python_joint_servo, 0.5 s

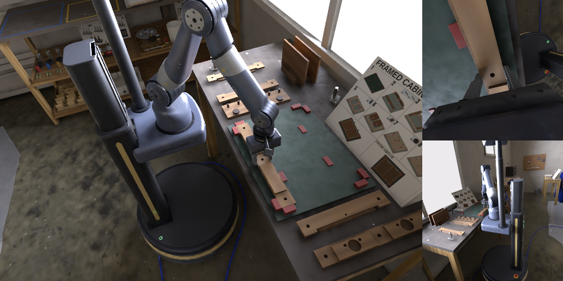R joints 49 40 103 0 37 -139, 313 -293 32, 0 0 -100, -100 1 0, 49. Torso joints 488. Base. Camera 12 -859 846, 14 66 -74, 94 -32 -10
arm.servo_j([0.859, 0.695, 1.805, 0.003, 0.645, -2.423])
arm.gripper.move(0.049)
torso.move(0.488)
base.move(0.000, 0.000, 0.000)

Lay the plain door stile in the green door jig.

arm.servo_j([0.858, 0.710, 1.806, -0.001, 0.627, -2.418])
arm.gripper.move(0.040)
